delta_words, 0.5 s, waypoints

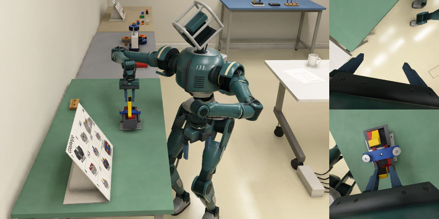R -188 900 1834, 0 100 -3, -100 0 -6, 28. L 148 871 1274, 0 100 0, 80 0 60, 110. Base. Camera 1046, 1 46 89, 100 -1 0

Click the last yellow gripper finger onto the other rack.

R left 27 up 102 near 7 tipaway 1 open 55 B500500500
